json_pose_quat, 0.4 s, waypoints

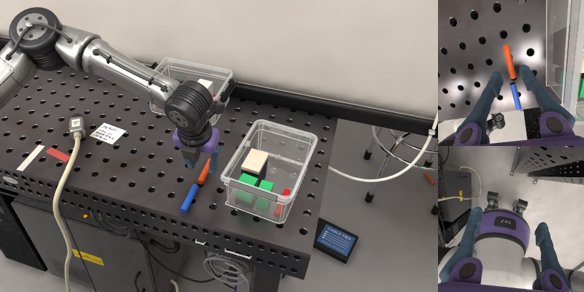R 308 9 1080, 0 0 -100, 0 -100 0, 100. L 476 567 906, 0 26 -97, 100 2 0, 34. Camera 715 -10 1540, -24 69 -68, 95 33 0
{"right": {"position": [0.308, 0.009, 1.080], "rotation": [0.001, -1.000, 0.000, 0.000], "gripper": 0.100}, "left": {"position": [0.476, 0.567, 0.906], "rotation": [0.092, -0.694, -0.708, -0.091], "gripper": 0.034}}

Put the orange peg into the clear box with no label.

{"left": {"position": [0.475, 0.567, 0.867], "rotation": [0.091, -0.700, -0.702, -0.092]}}
